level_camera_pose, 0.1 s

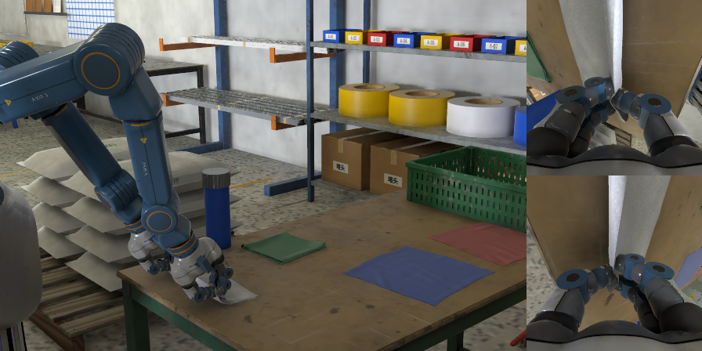R -115 594 1355, 40 86 31, 68 -50 53, 0, tips 0 -9 111, 15 9 113, -15 9 113. L -226 595 1503, 39 87 31, -68 50 -53, 0, tips 0 9 111, 16 -8 114, -15 -8 113. Camera 633, -1 26 97, 100 2 0
R471649589540586531568450553000t500500500i500500500m500500500 L444649626539587531432550447000t500500500i500500500m500500500

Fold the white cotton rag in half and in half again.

R471648588540587531569450553000t500496502i500503502m500504502 L443648626539587531431550447001t500504502i499497501m500497502
